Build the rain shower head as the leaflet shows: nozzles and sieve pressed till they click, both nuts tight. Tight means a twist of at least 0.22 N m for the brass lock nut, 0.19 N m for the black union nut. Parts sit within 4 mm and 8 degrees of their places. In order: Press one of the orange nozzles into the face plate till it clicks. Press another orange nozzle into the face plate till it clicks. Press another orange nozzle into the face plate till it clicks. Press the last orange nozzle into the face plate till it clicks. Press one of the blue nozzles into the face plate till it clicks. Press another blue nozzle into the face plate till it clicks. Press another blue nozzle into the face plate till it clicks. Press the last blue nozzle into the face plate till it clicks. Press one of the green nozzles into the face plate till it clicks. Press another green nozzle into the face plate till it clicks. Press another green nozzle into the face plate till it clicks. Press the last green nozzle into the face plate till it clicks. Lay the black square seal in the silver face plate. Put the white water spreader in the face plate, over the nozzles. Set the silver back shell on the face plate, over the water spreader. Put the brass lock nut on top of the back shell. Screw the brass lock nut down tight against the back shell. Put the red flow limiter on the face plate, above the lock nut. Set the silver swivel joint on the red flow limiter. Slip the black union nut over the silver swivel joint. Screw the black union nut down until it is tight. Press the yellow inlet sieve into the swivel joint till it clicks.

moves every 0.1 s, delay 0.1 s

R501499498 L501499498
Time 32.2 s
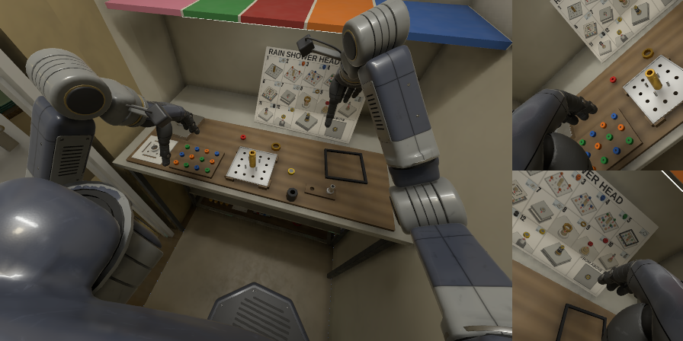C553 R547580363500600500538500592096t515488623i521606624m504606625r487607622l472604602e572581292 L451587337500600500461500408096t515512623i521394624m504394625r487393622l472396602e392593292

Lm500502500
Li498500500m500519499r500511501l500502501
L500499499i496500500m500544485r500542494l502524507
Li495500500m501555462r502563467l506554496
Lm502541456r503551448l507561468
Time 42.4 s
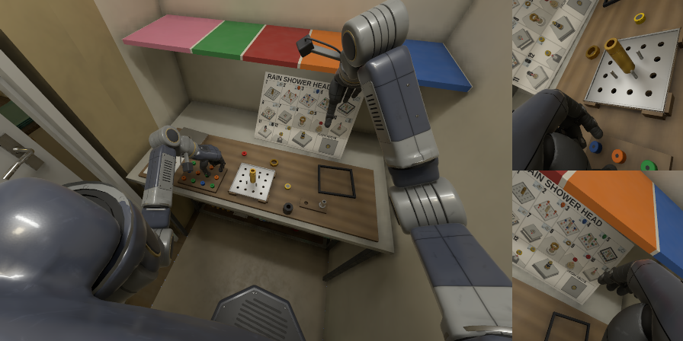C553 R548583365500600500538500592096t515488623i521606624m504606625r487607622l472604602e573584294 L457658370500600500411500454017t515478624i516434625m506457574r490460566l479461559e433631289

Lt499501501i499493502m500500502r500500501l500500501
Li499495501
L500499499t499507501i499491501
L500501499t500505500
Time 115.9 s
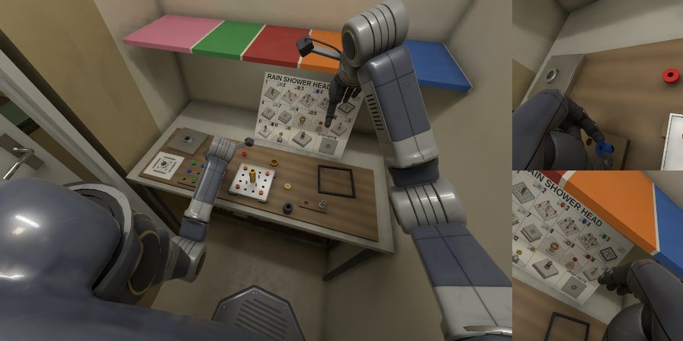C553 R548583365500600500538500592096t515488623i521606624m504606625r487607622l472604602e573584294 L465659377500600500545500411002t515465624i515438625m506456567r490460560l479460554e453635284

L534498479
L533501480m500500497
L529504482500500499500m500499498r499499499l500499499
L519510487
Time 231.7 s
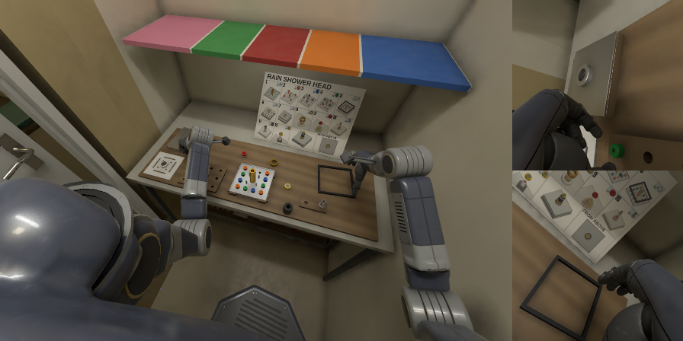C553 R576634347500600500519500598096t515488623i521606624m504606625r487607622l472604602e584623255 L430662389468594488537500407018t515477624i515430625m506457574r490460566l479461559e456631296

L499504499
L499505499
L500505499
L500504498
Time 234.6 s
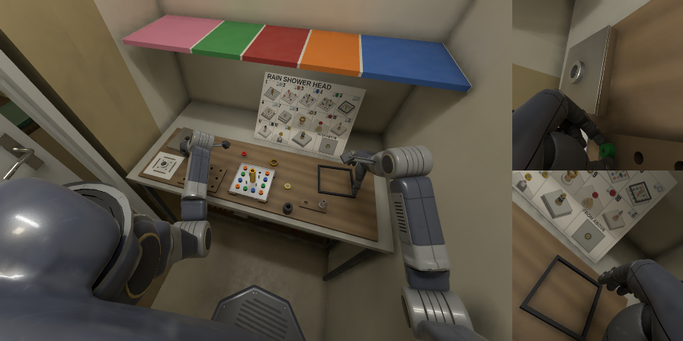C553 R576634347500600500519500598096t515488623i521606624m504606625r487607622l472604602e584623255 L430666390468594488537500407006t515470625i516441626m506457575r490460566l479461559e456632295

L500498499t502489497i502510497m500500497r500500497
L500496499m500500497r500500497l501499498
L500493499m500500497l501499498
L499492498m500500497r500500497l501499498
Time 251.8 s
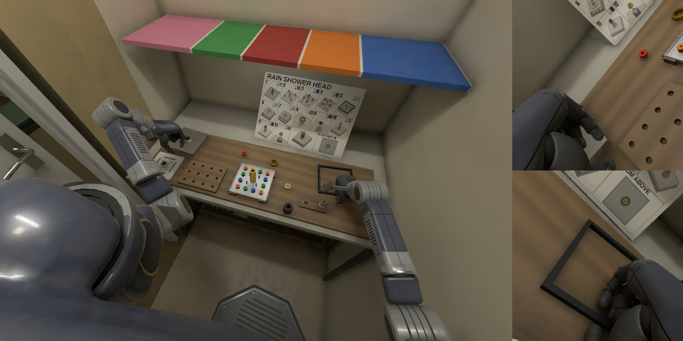C553 R577673352500600500517500598011t518528606i518565608m506543574r490540566l479539560e576630248 L424636381501600500439500421012t516473624i515433626m506457574r490460566l479461560e442623309

R500501499
R501501499
R501501498
hold
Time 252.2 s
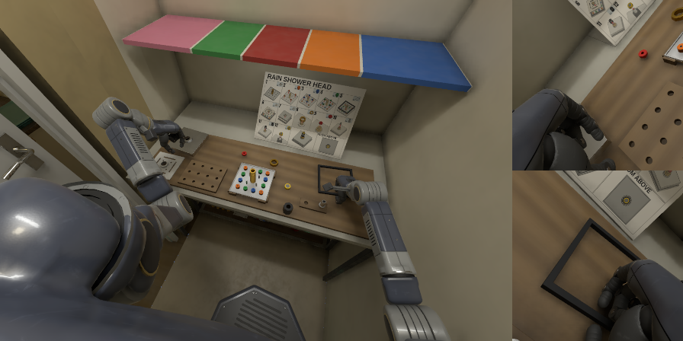C553 R577674352500600500517500598011t518528606i518565608m506543574r490540566l479539560e576630248 L424636381501600500439500421012t516473624i515433626m506457574r490460566l479461560e442623309

R501500499
R501501500
R500501499
R500501499
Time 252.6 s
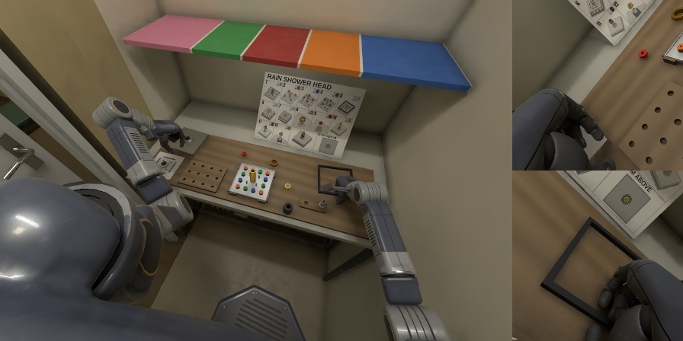C553 R577674352500600500517500598011t518528606i518565608m506543574r490540566l479539560e576630248 L424636381501600500439500421012t516473624i515433626m506457574r490460566l479461560e442623309

R501501498
R501501498
R501502498
R500499499
hold
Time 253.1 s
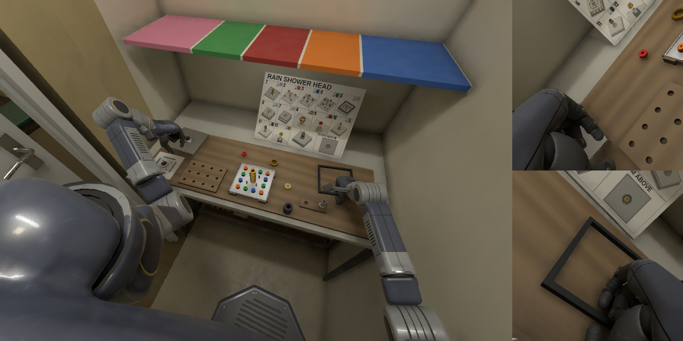C553 R577674352500600500517500598011t518528606i518565607m506543574r490540566l479539560e576630248 L424636381501600500439500421012t516473624i515433626m506457574r490460566l479461560e442623309

hold
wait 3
R501500498t500505500i500495500
hold
Ri501495500
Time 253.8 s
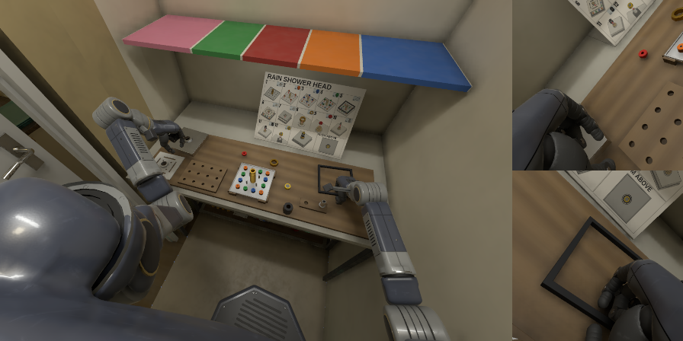C553 R577674352500600500517500598008t518531607i518564608m506543574r490540566l479539560e576630248 L424636381501600500439500421012t516473624i515433626m506457574r490460566l479461560e442623309

Rt500502500i501495500
Ri501495500
Rt500502500i500495500
Rt500503500i500495500
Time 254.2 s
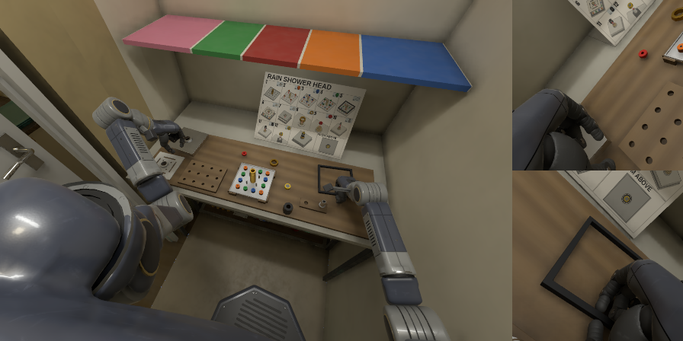C553 R577674352500600500518500598002t518534607i519558608m506543574r490540566l479539560e576630248 L424636381501600500439500421012t516473624i515433626m506457574r490460566l479461560e442623309

Rt500503500i499500500
Rt500501500i500501500
Rt500501498i500497498m500500499r500500499l500500499
Rt500503497i501493497m500500497r500500497l500500497
Rt501506496i502491496
R500500499m500500497r500500497l501500497
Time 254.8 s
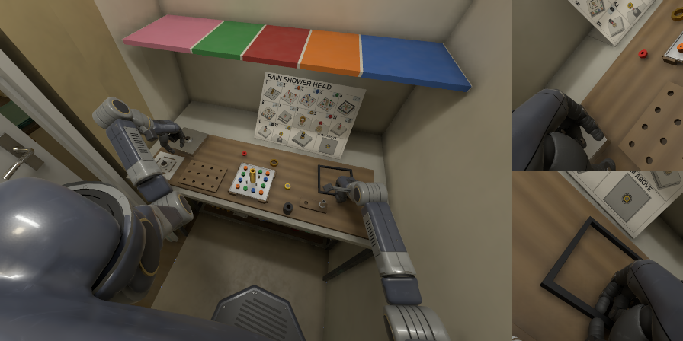C553 R577674352500600500518500598000t517536606i519556607m506543573r490540565l479539559e576630248 L424636381501600500439500421012t516473624i515433626m506457574r490460566l479461560e442623309

R500501499t501507497m500500497r500500497l501501498
Rm500500497r500500497l501501498
Rm500500497r500500497l500500498
Rm500500497r500500497l500500498
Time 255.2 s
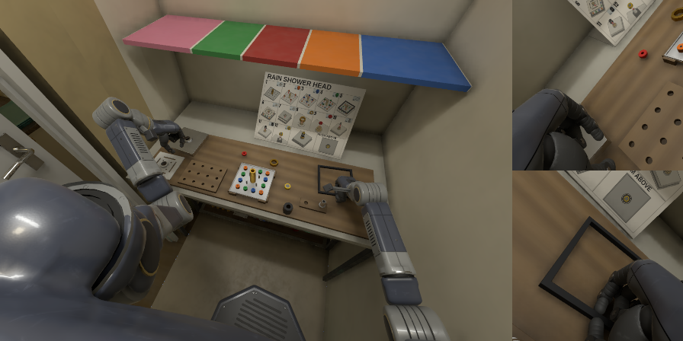C553 R577674352500600500518500598000t518536606i520554607m506543569r490540561l479540555e576630248 L424636381501600500439500421012t516473624i515433626m506457574r490460566l479461560e442623309

hold
Rm500500497r500501498l500501498
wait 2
Rm500501498r499501499l500501499
hold
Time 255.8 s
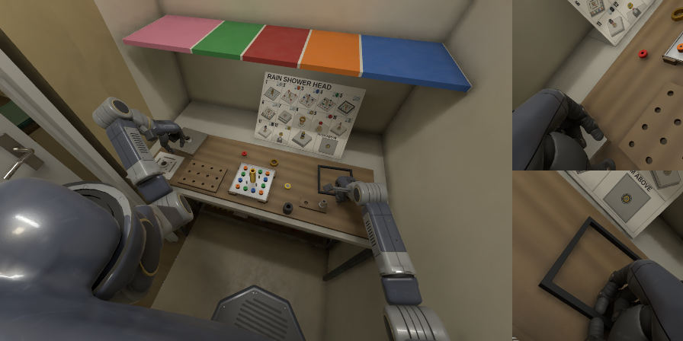C553 R578671349500600500518500598000t518536606i520554607m506544564r490541557l478541552e576626245 L424633378501600500439500421012t516473624i515433626m506457574r490460566l479461560e442620306

hold
Rm500501499r500501499
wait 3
R500499499
R500498499
R500497499
R500496499
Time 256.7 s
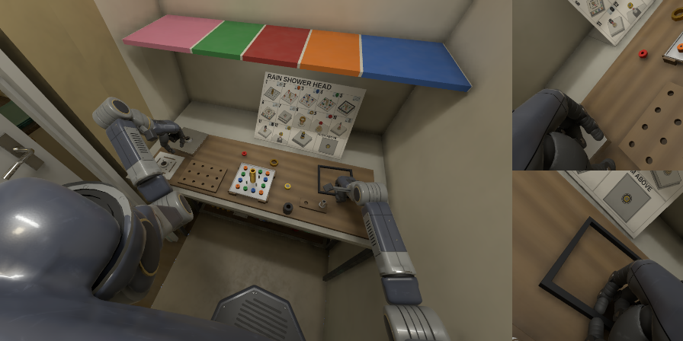C553 R577674352500600500518500598000t518536606i520555608m506545562r490542556l478542551e576630248 L424636381501600500439500421012t516473624i515433626m506457574r490460566l479461560e442623309

R501493499
R501490499
R501489500
R501491499
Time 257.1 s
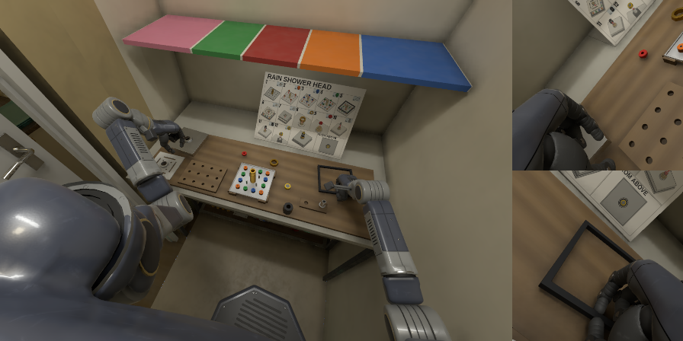C553 R577671352500600500518500598000t518536606i520555608m506545562r490542556l478542551e576629248 L424636381501600500439500421012t516473624i515433626m506457574r490460566l479461560e442623309

R500494499
hold
hold
hold
R501497500t502508496i501491495r500501499
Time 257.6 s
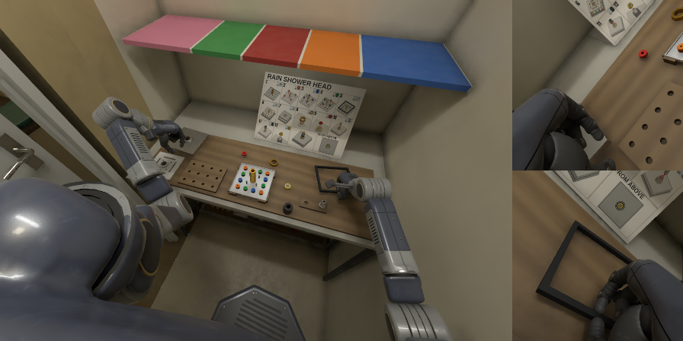C553 R577669352500600500518500598000t517536606i520555608m506545562r490542556l478542551e576629249 L424636381501600500439500421012t516473624i515433626m506457574r490460566l479461560e442623309

R501494500
R500492499t502509496i501490494
R500491498
R500490498
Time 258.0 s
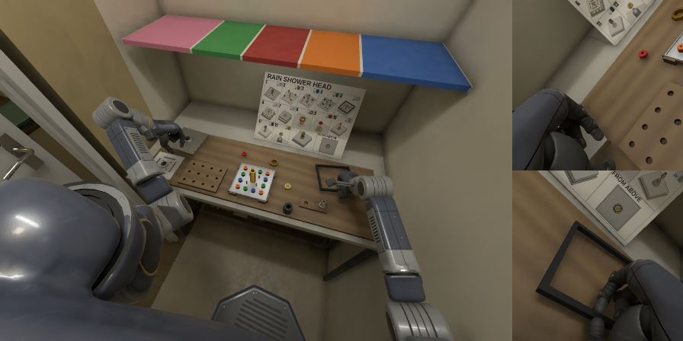C553 R577667352500600500517500598000t518536606i520555608m506545562r490543556l478542551e577629249 L424636381501600500439500421012t516473624i515433626m506457574r490460566l479461560e442623309

R500490498
R500490498
R500490498
R500491499
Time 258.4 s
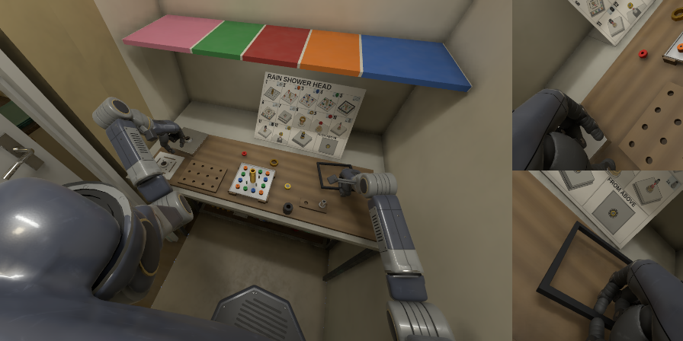C553 R577663352500600500518500598000t517536606i519555608m506545562r490543556l478542551e577628249 L424636381501600500439500421012t516473624i515433626m506457574r490460566l479461560e442623309

R500493500
R500496499
R500498499
hold
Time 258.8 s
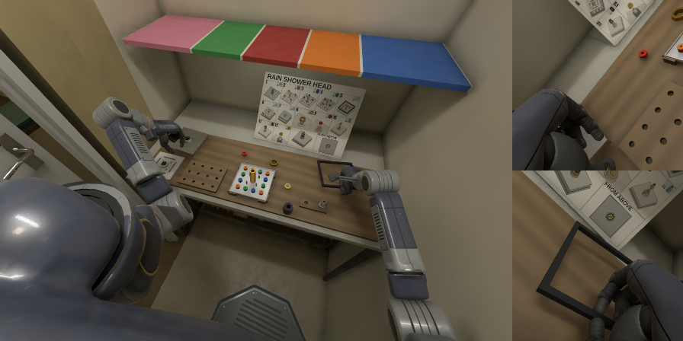C553 R577660352500600500518500598000t517536606i519555608m506545562r490543556l478542551e578628250 L424636381501600500439500421012t516473624i515433626m506457574r490460566l479461560e442623309

hold
R497495497
R493489496
R489482496
R486478496
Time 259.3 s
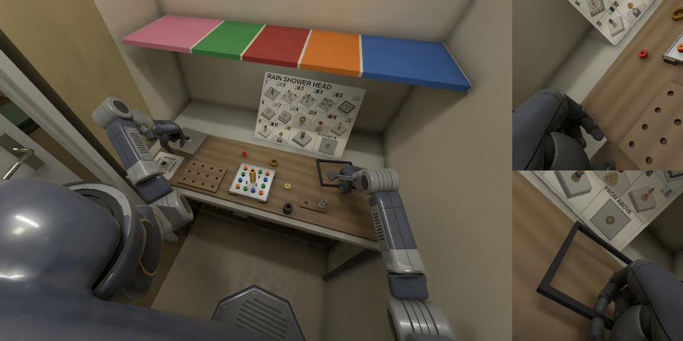C553 R576658352500600500518500598000t517536606i519555608m506545562r490543556l478542551e577628250 L424636381501600500439500421012t516473624i515433626m506457574r490460566l479461560e442623309

R482478496
R480480496
R476486496500501499500
R473492496501503499500
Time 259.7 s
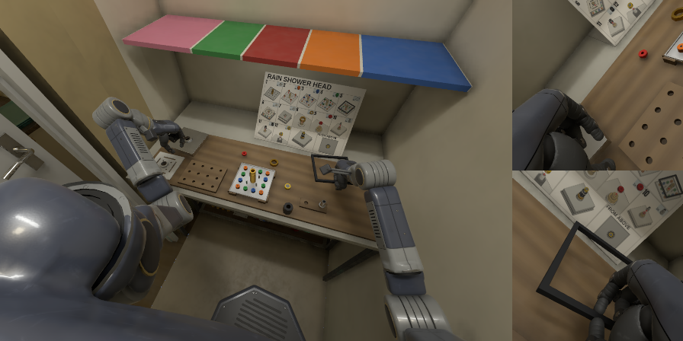C553 R567648350500600500518500598000t517536606i519555608m506545562r490543556l478542551e577627253 L424636381501600500439500421012t516473624i515433626m506457574r490460566l479461560e442623309

R472496496501503500500
R472498497501503500500
R471498498501503500500e495499507
R471497498501503500500
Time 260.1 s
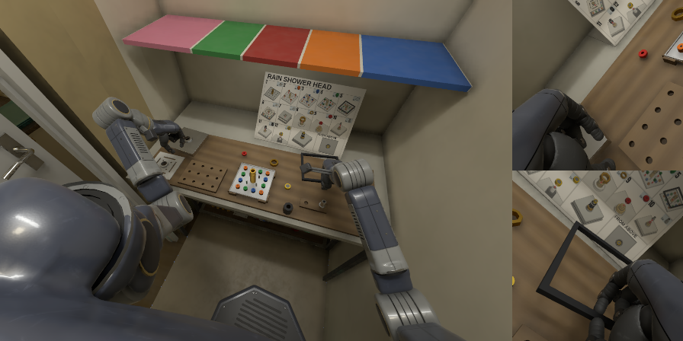C553 R554647349501600502523498597000t517536606i519555608m506545562r490543556l478542551e573628255 L424636381501600500439500421012t516473624i515433626m506457574r490460566l479461560e442623309

R471497497501503500500
R470498496501503500500
R470498496501503499500
R470497497502503499500t503509496
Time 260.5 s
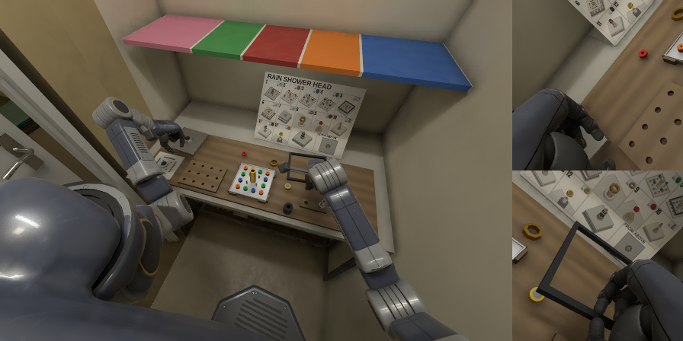C553 R541646349501600503527497596000t517536606i519555608m506545562r490543556l478542551e570627258 L424636381501600500439500421012t516473624i515433626m506457574r490460566l479461560e442623309

R469497497502503500500
R470497496501503500500
R470496496501503500500
R471496496501503500500
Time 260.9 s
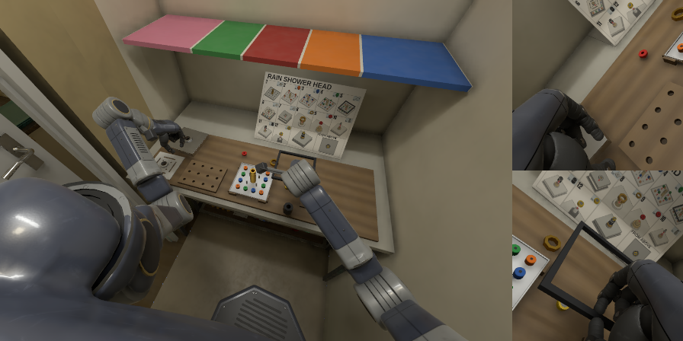C553 R527645348503600505532495595000t518536606i519554608m506545562r490543556l478542551e565626263 L424636381501600500439500421012t516473624i515433626m506457574r490460566l479461560e442623309

R472497497501503500500
R472499498501502500500
R472499499501502499500e487491515
R471500500
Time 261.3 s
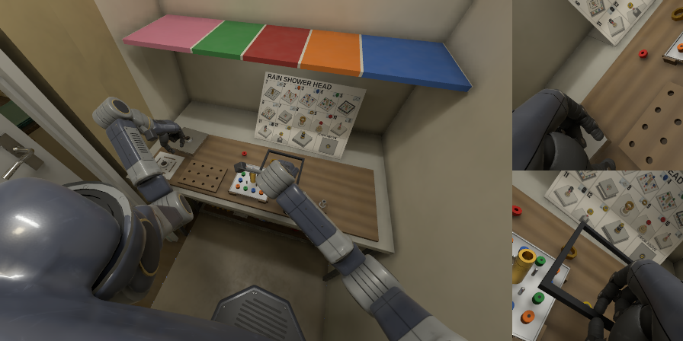C553 R516644347503600506535494593000t518536606i519554608m506545562r490543556l478542551e559624268 L424636381501600500439500421012t516473624i515433626m506457574r490460566l479461560e442623309

R472501502
R473502504
R472503504
R472503504
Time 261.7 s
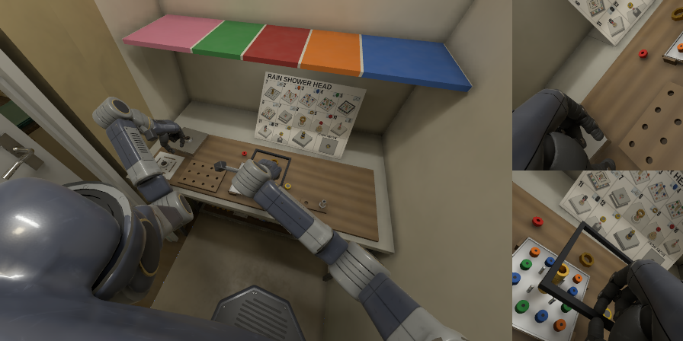C553 R502645349504600506536493593000t518536606i519554608m506545562r490543556l478542551e552619274 L424636381501600500439500421012t516473624i515433626m506457574r490460566l479461560e442623309

R475505503
R480510502
R489518501
R497526500
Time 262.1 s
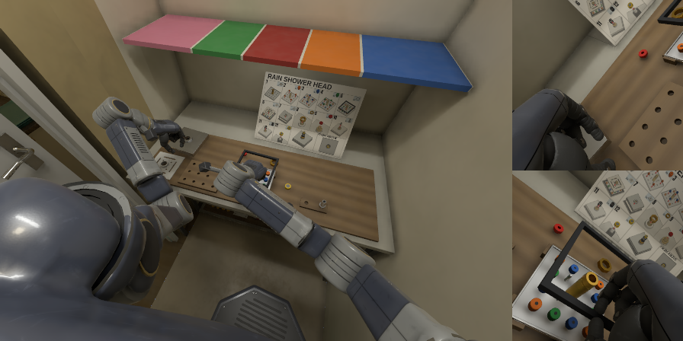C553 R492649351504600506536493593000t518536606i519554608m506545562r490543556l478542551e544616277 L424636381501600500439500421012t516473624i515433626m506457574r490460566l479461560e442623309

R500530498
R500529497
R500522498
R500514500
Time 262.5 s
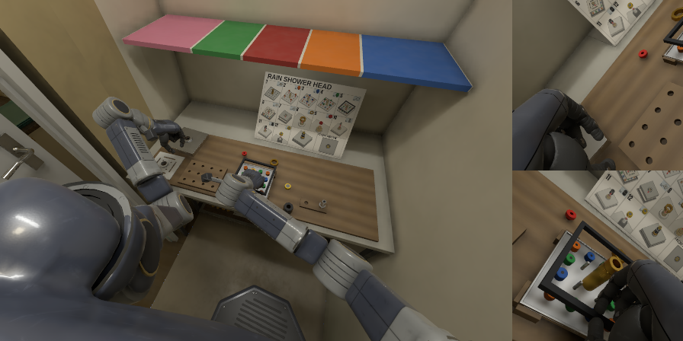C553 R491662351504600506536493593000t518536606i519554608m506545562r490543556l478542551e543618275 L424636381501600500439500421012t516473624i515433626m506457574r490460566l479461560e442623309

R500506500
R501501499
hold
hold
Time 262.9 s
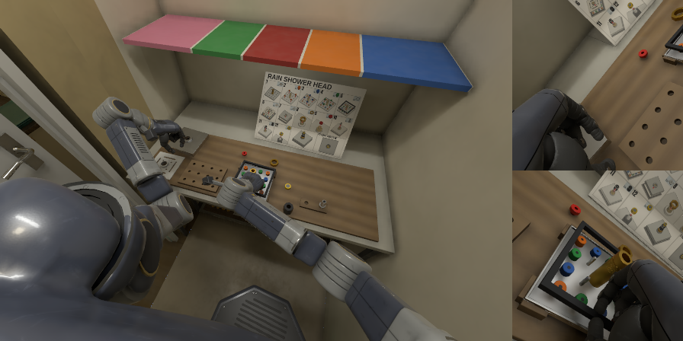C553 R491665351504600506536493593000t518536606i519554608m506545562r490543556l478542551e543619274 L424636381501600500439500421012t516473624i515433626m506457574r490460566l479461560e442623309

hold
R501500499
R500501499
R501502500500499500500
R501502500500498500500e502497503
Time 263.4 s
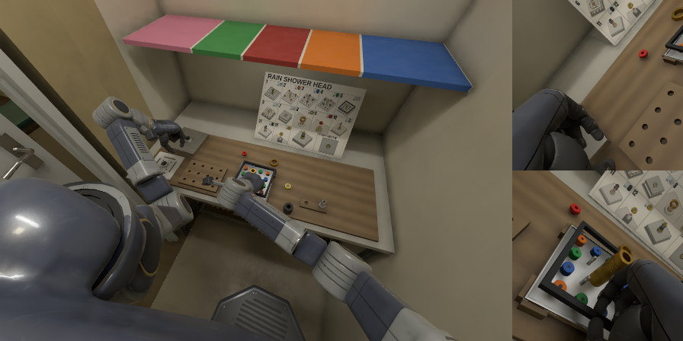C553 R491666351504600506536493593000t518536606i519554608m506545562r490543556l478542551e543619274 L424636381501600500439500421012t516473624i515433626m506457574r490460566l479461560e442623309

R501503500499498500500
R501502500499498500500
R501502499500498500500
hold
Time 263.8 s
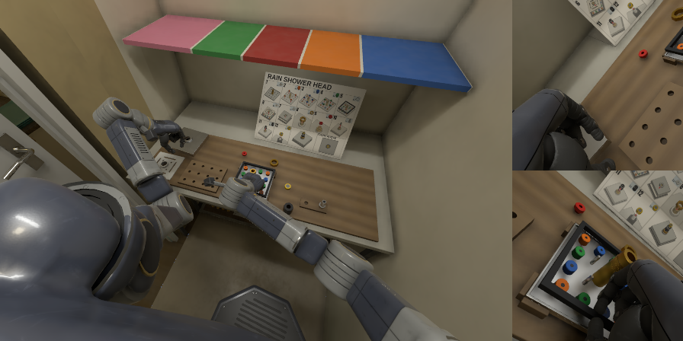C553 R491667352504600505533494594000t518536606i519554608m506545562r490543556l478542551e544618274 L424637381501600500439500421012t516473624i515433626m506457574r490460566l479461560e442623308

R500500499
hold
Rt503509497i502490493
hold
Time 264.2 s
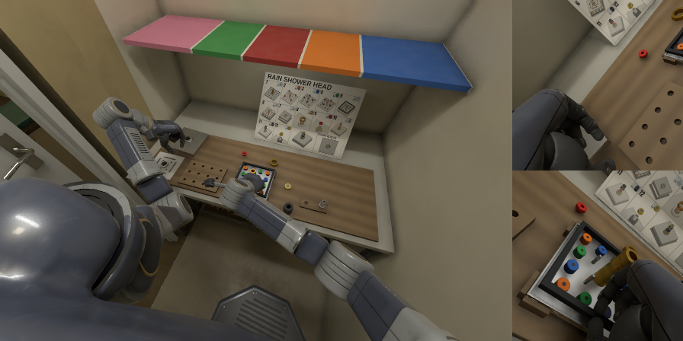C553 R491668352504600505532494594000t518536606i519554608m506545562r490543556l478542551e544619274 L424636381501600500439500421012t516473624i515433626m506457574r490460566l479461560e442623308

hold
R501499498
R501499498500499500500
hold
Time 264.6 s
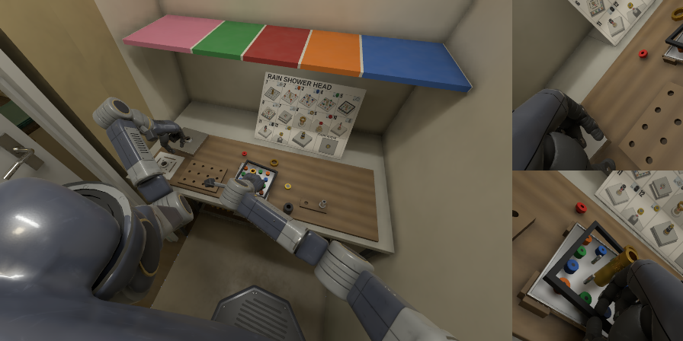C553 R491668351504600505532494594000t520536607i519554608m506545562r490543556l478542551e544619274 L424636381501600500439500421012t516473624i515433626m506457574r490460566l479461560e442623308

R501500498
R500500498500499499500
R500500498t500508496
hold
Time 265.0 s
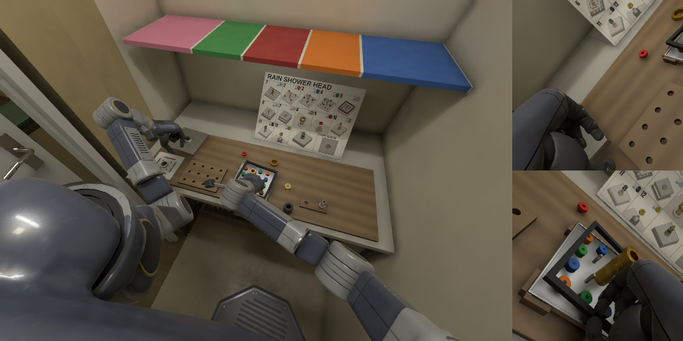C553 R491668351504600505531494595000t520536607i519554608m506545562r490543556l478542551e544619274 L424636381501600500439500421012t516473624i515433626m506457574r490460566l479461560e442623308

hold
hold
R501499499499499500500
hold
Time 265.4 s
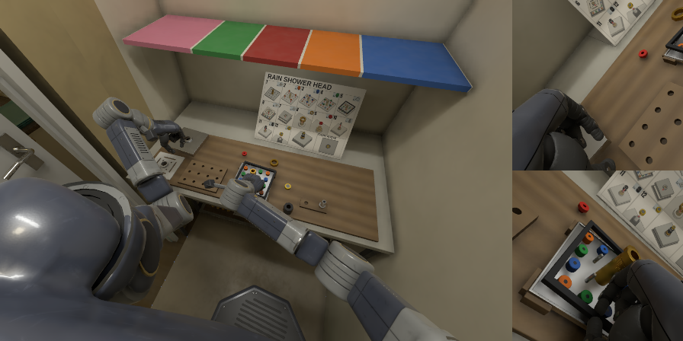C553 R491668351504600505530494595000t519536607i519554608m506545562r490543556l478542551e544619274 L424636381501600500439500421012t516473624i515433626m506457574r490460566l479461560e442623308

R501500500499498499500
R501500500499497499500
R501500499499497499500
R500500499499497499500
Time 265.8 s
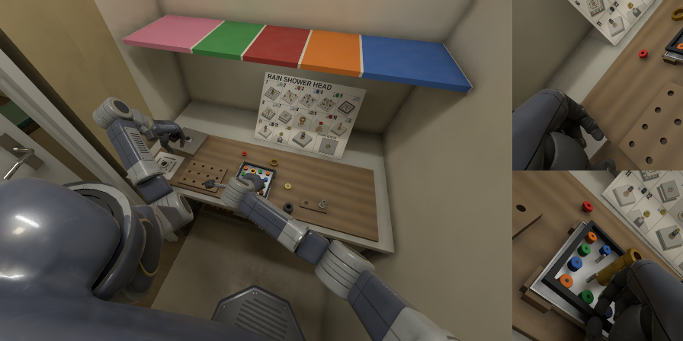C553 R491668351505600503527496596000t519536607i519554608m506545562r490543556l478542551e544619274 L424637381501600500439500421012t516473624i515433626m506457574r490460566l479461560e442623308

R500500499499497499500
hold
R501499498500499500500
hold
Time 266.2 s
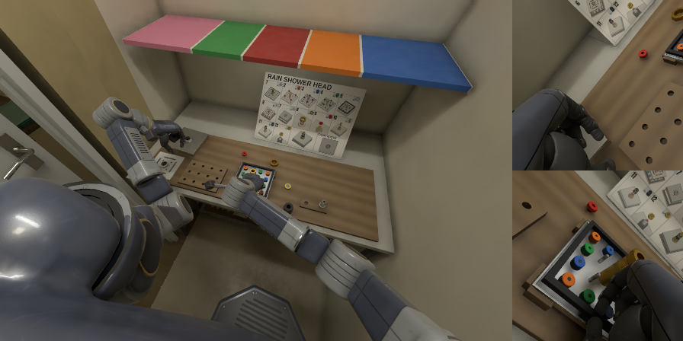C553 R491669351507600501524497597000t519536607i519554608m506545562r490543556l478542551e544618275 L424636381501600500439500421012t516473624i515433626m506457574r490460566l479461560e442623308

hold
hold
R500500499
hold
R500500498
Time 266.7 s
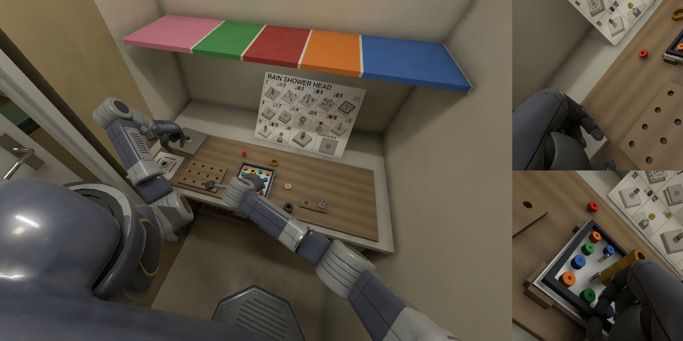C553 R491669351507600501523497597000t519536607i519554608m506545562r490543556l478542551e545619275 L424636381501600500439500421012t516473624i515433626m506457574r490460566l479461560e442623308

R500501498
R500502499
R500502499
R501501499
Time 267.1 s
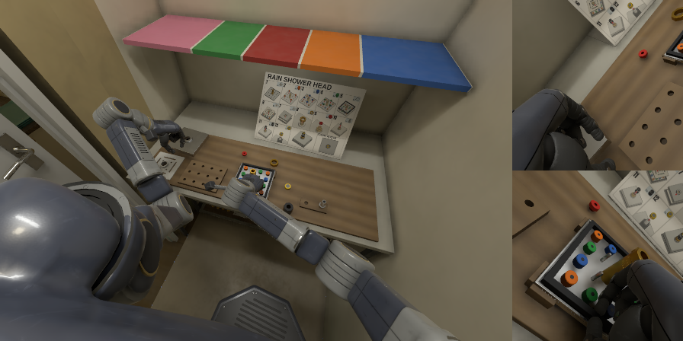C553 R491670351507600501523497597000t519536607i519554607m506545562r490543556l478542551e544619274 L424636381501600500439500421012t516473624i515433626m506457574r490460566l479461560e442623308

R501502499
R501499499
hold
Rt500509496
hold
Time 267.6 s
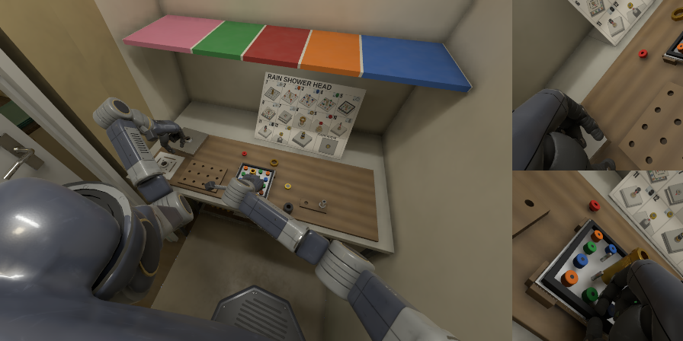C553 R492667348507600501524497597000t519536607i519554607m506545562r490543556l478542551e545615271 L424633378501600500439500421012t516473624i515433626m506457574r490460566l479461560e442620306

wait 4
R501500499
hold
R501500498
R500501499
R500502499
R501499499
hold
hold
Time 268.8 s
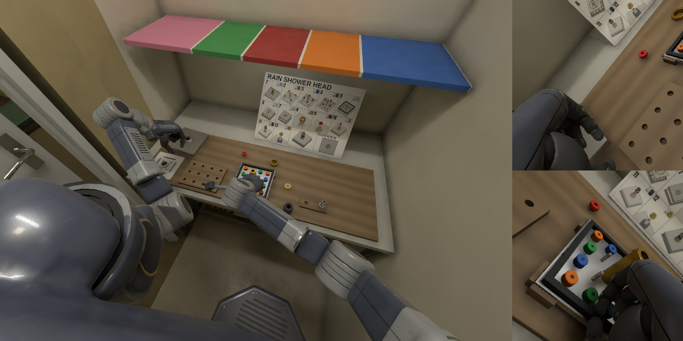C553 R491667348506600502524497597000t519536607i519554607m506545562r490543556l478542551e544615271 L424633378501600500439500421012t516473624i515433626m506457574r490460566l479461560e442620306

hold
Rt499509496i502491495
hold
Rt499506497i501494496
